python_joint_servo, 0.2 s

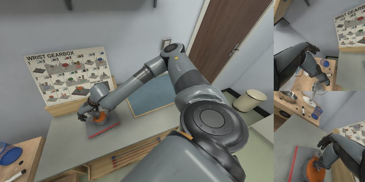R joints 82 62 -100 124 51 -33 46, 500 -12 96, 1 0 -100, 58 81 0, 52, tips 16 12 123, 27 81 124, 6 81 125, -13 40 66. L joints 90 87 -48 111 -96 103 -115, 480 218 432, 0 0 -100, -92 -40 0, 96, tips 17 13 122, 29 -106 123, 6 -107 125, -18 -107 121. Torso joints 722. Base. Head -38 45. Camera 114 -51 600, 55 -44 -71, -62 -78 0
right.servo_j([1.429, 1.077, -1.742, 2.157, 0.881, -0.573, 0.795])
right.gripper.move(0.052)
right.move_thumb(0.016, 0.012, 0.123)
right.move_index(0.027, 0.081, 0.124)
right.move_middle(0.006, 0.081, 0.125)
right.move_ring(-0.013, 0.040, 0.066)
left.servo_j([1.565, 1.520, -0.835, 1.939, -1.683, 1.795, -2.008])
left.gripper.move(0.096)
left.move_thumb(0.017, 0.013, 0.122)
left.move_index(0.029, -0.106, 0.123)
left.move_middle(0.006, -0.107, 0.125)
left.move_ring(-0.018, -0.107, 0.121)
torso.move(0.722)
base.move(0.000, 0.000, 0.000)
head.move(-0.671, 0.786)

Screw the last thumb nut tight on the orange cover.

right.servo_j([1.439, 1.056, -1.742, 2.134, 0.905, -0.566, 0.777])
right.move_thumb(0.017, 0.012, 0.123)
right.move_index(0.026, 0.081, 0.124)
right.move_ring(-0.013, 0.040, 0.067)
